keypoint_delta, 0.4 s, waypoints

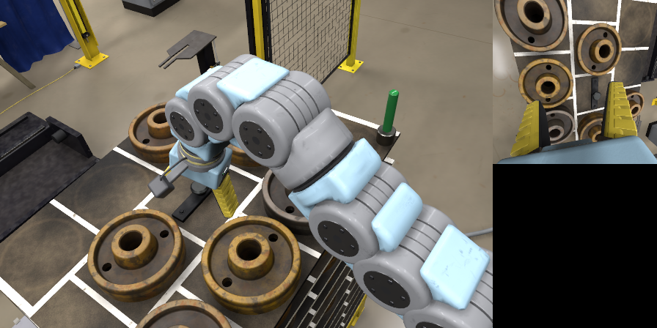R -144 546 440, -25 96 13, -89 -28 37, 92. Camera 1969, -8 73 68, 99 11 0

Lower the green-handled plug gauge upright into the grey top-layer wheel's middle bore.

R561544583436503482483464545
